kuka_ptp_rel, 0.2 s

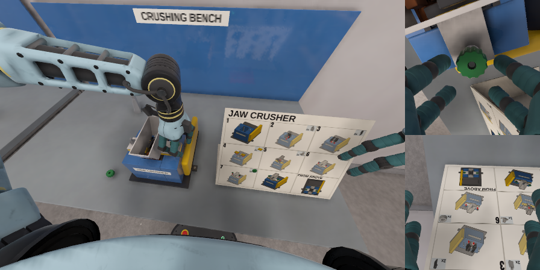R joints 90 99 -56 131 114 -115 -53, 284 -369 271, 0 0 -100, 0 100 0, 112, tips 19 -66 131, 19 66 131, -19 66 131, -19 -66 131. L joints -53 142 67 125 -65 76 56, 353 99 185, 0 0 -100, 93 -37 0, 41, tips 19 28 131, 19 -29 131, -19 -26 131, -19 26 130. Torso joints 629. Camera 127 5 542, 60 5 -80, 9 -100 0

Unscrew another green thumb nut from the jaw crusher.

R: PTP_REL {A1 -0.04, A2 0.05, A3 -0.07, A4 0.04, A5 -0.06, A6 0.09, A7 -0.04}
L: PTP_REL {A1 -1.07, A2 -1.07, A3 1.20, A4 0.81, A5 -0.72, A6 0.96, A7 -10.84}
L: GRIP(39.9)
L: SET_index({index_x 0.0, index_y 1.0, index_z 0.0})
